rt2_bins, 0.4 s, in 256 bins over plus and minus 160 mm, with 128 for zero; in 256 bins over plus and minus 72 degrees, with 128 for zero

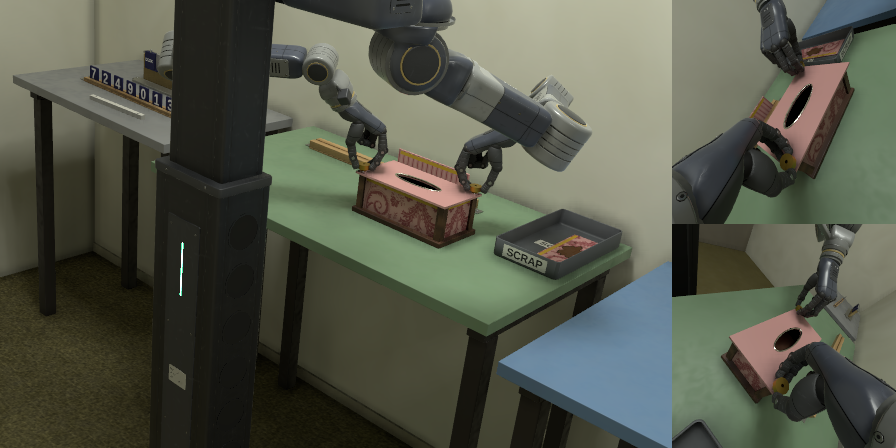R 509 -107 111, 0 -1 -100, -34 94 0, 19, tips 15 30 124, 24 63 125, 6 64 125, -10 40 63, -21 39 57. L 404 112 111, 0 0 -100, -84 54 1, 18, tips 15 -30 124, 24 -62 125, 6 -62 125, -10 -40 61, -21 -40 55. Base. Camera -1059 -1070 764, 70 60 -39, 68 -73 10

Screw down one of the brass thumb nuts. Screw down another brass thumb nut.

0 128 128 128 128 128 64 244 128 128 128 128 127 128 128 127 128 128 128 124 128 128 126 128 128 128 127 128 64 246 128 128 128 127 129 128 128 128 128 128 127 126 128 128 127 128 128 128
